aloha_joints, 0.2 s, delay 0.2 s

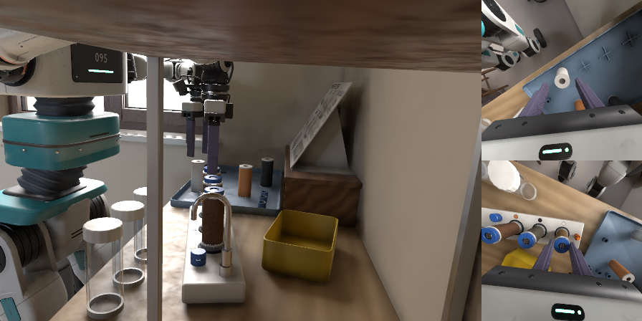R joints 106 6 -105 87 107 -78 57, 437 24 170, 0 0 -100, -34 94 0, 39. L joints 100 84 -101 138 -90 88 -144, 292 316 143, 0 -1 -100, 30 95 -1, 70. Torso joints 380. Base. Camera 707 -806 381, -23 95 -21, 97 24 5
[1.751, 1.473, -1.768, 2.416, -1.569, 1.542, -2.505, 0.55, 1.856, 0.113, -1.840, 1.518, 1.870, -1.362, 0.990, 0.30, 0.380, 0.000, 0.000, 0.000]

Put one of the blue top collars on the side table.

[1.751, 1.473, -1.768, 2.416, -1.569, 1.542, -2.505, 0.55, 1.876, 0.116, -1.817, 1.512, 1.888, -1.391, 0.984, 0.27, 0.380, 0.000, 0.000, 0.000]
